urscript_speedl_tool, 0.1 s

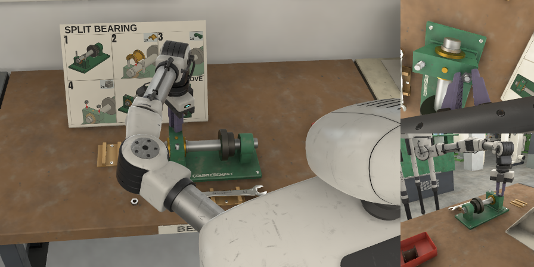R -39 910 1007, 0 100 0, -55 0 84, 16. Camera 1908, 2 68 73, 100 -3 0

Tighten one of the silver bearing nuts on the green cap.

speedl(in_tool([0.010, -0.002, 0.000, -0.03, -0.01, 2.04]), a=5)
rq_move(255)
